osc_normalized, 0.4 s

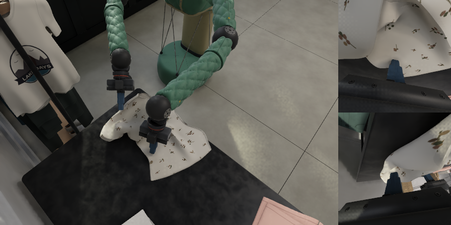R 1031 441 883, 59 54 -59, -68 74 0, 0. L 1072 674 857, 33 14 -93, -37 93 1, 0. Camera 1302 956 1680, -41 -36 -84, -68 74 2

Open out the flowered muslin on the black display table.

[-0.002, 0.003, -0.171, 0.000, 0.000, 0.001, 1.00, -0.006, 0.005, -0.049, 0.000, 0.000, 0.001, 1.00]
